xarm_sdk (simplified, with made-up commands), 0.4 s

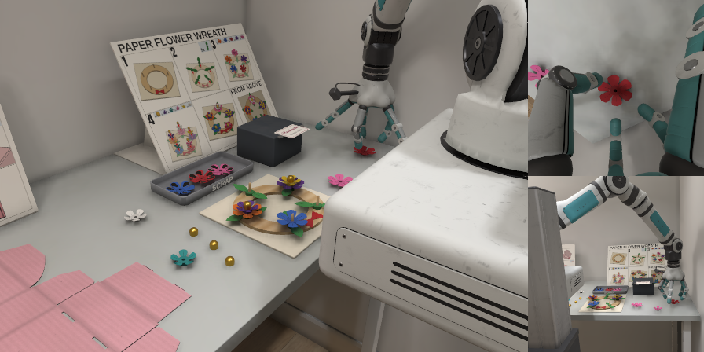R 421 -477 41, 0 0 -100, 2 -100 0, 66, tips 0 -41 146, 113 -37 129, 24 33 147, -24 33 147, -113 -37 129. Base. Camera 16 496 442, 53 -72 -45, -80 -60 3
arm.set_servo_cartesian([421.2, -476.8, 40.8, -179.8, 0.1, 1.0])
arm.set_gripper_position(356)
arm.move_thumb(0.0, -41.1, 146.2)
arm.move_index(112.9, -36.8, 129.1)
arm.move_middle(24.2, 33.3, 146.8)
arm.move_ring(-24.3, 32.9, 146.8)
arm.move_little(-112.9, -36.7, 128.7)
base.move(0.0, 0.0, 0.0)

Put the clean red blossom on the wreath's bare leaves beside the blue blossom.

arm.set_servo_cartesian([421.4, -477.7, 21.4, -179.9, 0.0, 1.2])
arm.move_thumb(0.0, -41.2, 146.2)
arm.move_index(112.3, -36.5, 128.9)
arm.move_middle(24.1, 33.6, 146.7)
arm.move_ring(-24.4, 32.9, 146.7)
arm.move_little(-113.0, -36.8, 128.7)
